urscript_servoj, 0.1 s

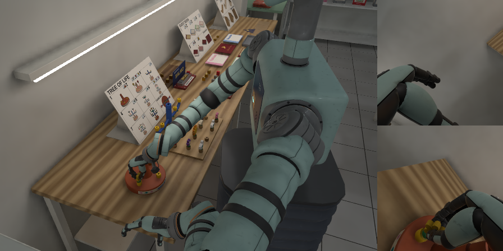R joints 34 20 -61 83 25 -82 99, 461 -70 78, 3 -1 -100, 99 -11 3, 7, tips 13 29 104, 17 48 105, 3 48 106. L joints 49 74 -106 135 -3 -89 145, 348 263 206, 42 0 -91, -91 0 -42, 81, tips 13 10 103, 18 -89 104, 3 -90 105. Torso joints 444. Base. Camera 178 705 925, 9 -80 -60, -99 -11 0
servoj([0.5862, 0.3569, -1.0615, 1.4460, 0.4376, -1.4340, 1.7303]) # right
rq_move(233) # right
set_thumb([0.013, 0.029, 0.104]) # right
set_index([0.017, 0.048, 0.105]) # right
set_middle([0.003, 0.048, 0.106]) # right
servoj([0.8604, 1.2916, -1.8433, 2.3521, -0.0483, -1.5460, 2.5297]) # left
rq_move(0) # left
set_thumb([0.013, 0.010, 0.103]) # left
set_index([0.018, -0.089, 0.104]) # left
set_middle([0.003, -0.090, 0.105]) # left
set_torso([0.444])
set_base([0.000, 0.000, 0.0000])

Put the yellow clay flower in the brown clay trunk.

servoj([0.5854, 0.3545, -1.0644, 1.4369, 0.4316, -1.4242, 1.7300]) # right
rq_move(255) # right
set_thumb([0.014, 0.043, 0.100]) # right
set_index([0.017, 0.038, 0.102]) # right
set_middle([0.004, 0.043, 0.103]) # right
set_base([0.000, 0.000, 0.0002])
